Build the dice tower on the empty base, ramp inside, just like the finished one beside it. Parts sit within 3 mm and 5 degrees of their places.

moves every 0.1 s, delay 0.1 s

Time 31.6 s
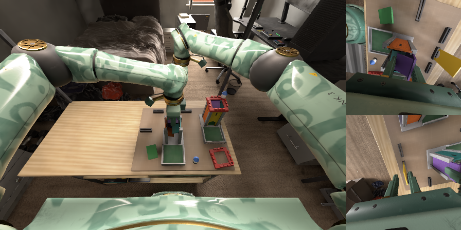C553 R509595362500600499499499400026e558537309 L501608321500600500498500600037e433535307 E500553

L500512499500500500514
L500506499
hold
hold
hold
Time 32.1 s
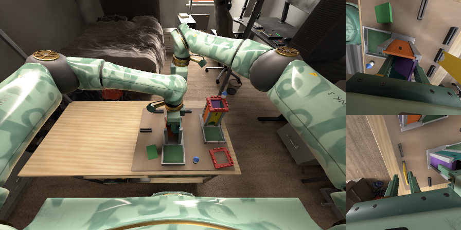C553 R509595362500600499499499400026e558537309 L501614321500600500498500600051e434539307 E500553

hold
L500489498
R499500499 L500478498
R494504500 L500466499
R488508500 L498461498500498500500
R482512500 L488469489502487501500
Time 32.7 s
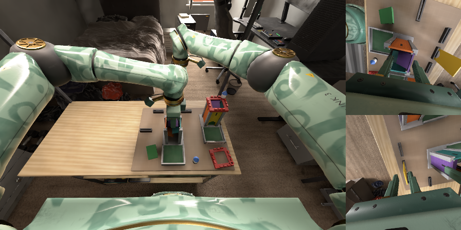C553 R508597362500600499499499400026e557538309 L501604321500600501498499600051e432533307 E500553

R480514499 L476482477504474501500e480466492
R483512499 L468492468505464500500
R489508499 L466498464505459499504
L468508466505457498500
L472517471506457498500
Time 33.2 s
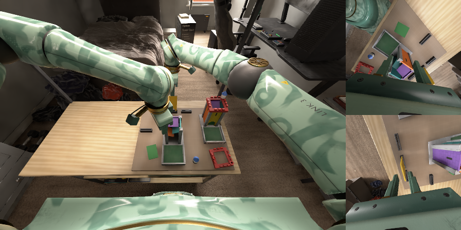C553 R500603362500600499499499400026e547542307 L488598307498600509444492583055e423517303 E500553

L478529477506457497500
L485540484506458496500
L489548490506458495500e511533510
L491551493507459494504
L493547494507464494500e502547508
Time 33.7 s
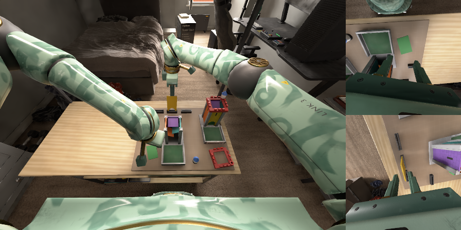C553 R500603362500600499499499400026e546542307 L478618298494598518402491517055e423521304 E500553

R499499499 L495538495506471494500e492555501
L497526497504479496500e486548497
L497515499503486497500e488533495
L499507500e493517497
L500502500501498500504e497506499
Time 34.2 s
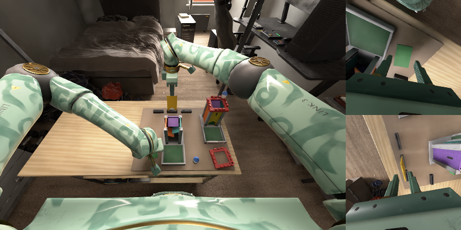C553 R500603362500600499499499400026e547541307 L475632296493597523403499475059e420544304 E500553

hold
L500499499500500500497
hold
hold
hold
L500507500e495512497
